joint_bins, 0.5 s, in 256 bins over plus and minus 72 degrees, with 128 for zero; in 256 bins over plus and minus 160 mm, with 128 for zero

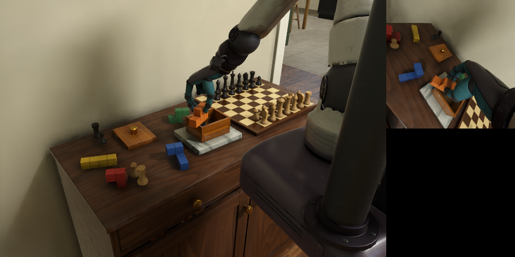R joints 40 34 44 123 0 0 -41, 497 62 132, 0 0 -100, 84 54 0, 19, tips 15 29 124, 24 64 125, 6 64 125, -10 42 56, -22 42 51. Torso joints 678. Base. Camera -211 449 537, 77 -39 -51, -46 -89 -1

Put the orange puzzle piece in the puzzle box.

116 122 108 129 141 120 141 11 128 128 128 128 128 128 128 128 128 128 128 128 128 128 128 128 128 128 128
